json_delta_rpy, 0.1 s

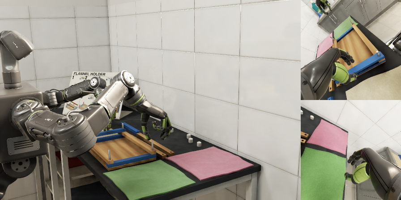R 412 -381 178, 0 0 -100, 94 -34 0, 32, tips 15 24 124, 24 70 125, 7 71 125, -10 40 66, -21 39 59. L 424 131 83, -2 -2 -100, 2 100 -2, 32, tips 16 -24 124, 24 -71 126, 7 -70 125, -10 -41 62, -21 -39 56. Base. Camera -142 -1356 549, 47 86 -21, 87 -49 -3

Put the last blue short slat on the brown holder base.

{"left": {"position": {"x": 3.5, "y": 6.3, "z": 4.3}, "rotation": {"roll": 0.0, "pitch": -0.5, "yaw": 2.5}, "grip": 0.33, "ring": {"ring_x": 0.1, "ring_y": -0.6, "ring_z": 0.9}}}
